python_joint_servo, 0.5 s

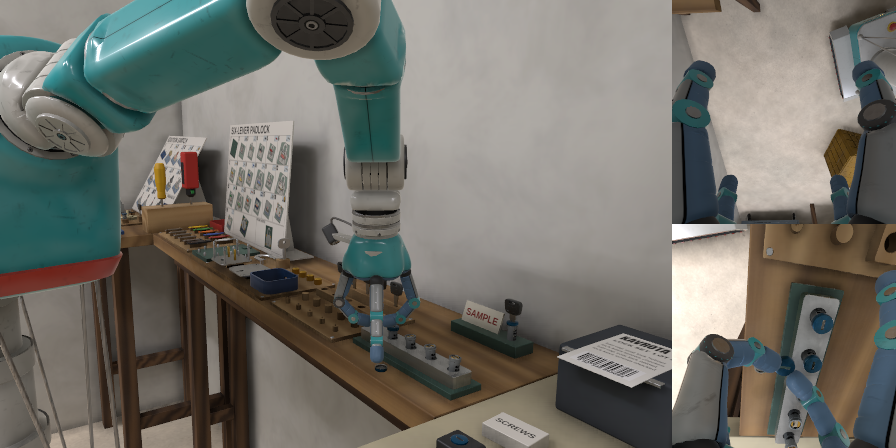R joints 51 107 -75 126 88 -53 88, 314 -463 39, 9 4 -99, 59 -81 2, 11, tips 0 -12 111, 85 0 116, 0 12 111, -89 0 115. L joints 70 126 -63 123 -65 86 -49, 269 502 236, 0 0 -100, 42 -91 0, 126, tips 0 73 123, 73 0 123, 0 -73 123, -73 0 123. Torso joints 405. Base. Camera -240 -864 294, 75 64 -18, 65 -76 0
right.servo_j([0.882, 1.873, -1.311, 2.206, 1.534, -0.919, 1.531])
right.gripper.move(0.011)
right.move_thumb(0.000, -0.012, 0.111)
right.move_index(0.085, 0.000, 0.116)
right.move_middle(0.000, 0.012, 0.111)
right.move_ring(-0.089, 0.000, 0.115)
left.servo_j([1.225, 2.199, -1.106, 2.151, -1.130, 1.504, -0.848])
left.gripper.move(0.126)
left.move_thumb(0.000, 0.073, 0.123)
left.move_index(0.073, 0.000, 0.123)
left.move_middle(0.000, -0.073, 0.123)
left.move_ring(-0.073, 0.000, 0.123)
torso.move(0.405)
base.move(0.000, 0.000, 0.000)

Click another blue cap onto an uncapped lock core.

right.servo_j([0.914, 1.812, -1.267, 1.998, 1.726, -1.170, 0.649])
right.gripper.move(0.000)
right.move_thumb(0.000, -0.009, 0.109)
right.move_index(0.082, 0.000, 0.119)
right.move_middle(0.000, 0.006, 0.108)
right.move_ring(-0.088, 0.000, 0.115)
left.move_index(0.072, 0.000, 0.123)
